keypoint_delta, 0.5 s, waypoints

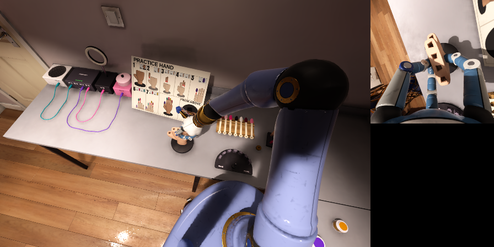R -21 693 352, -49 87 4, 79 43 44, 14, tips 0 -6 144, 26 20 146, -6 2 146. Base. Head 33 59. Camera 823, 0 86 51, 100 0 0

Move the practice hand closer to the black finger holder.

R503501498494497501501501505t500521486i470476482m530484472 B500500500
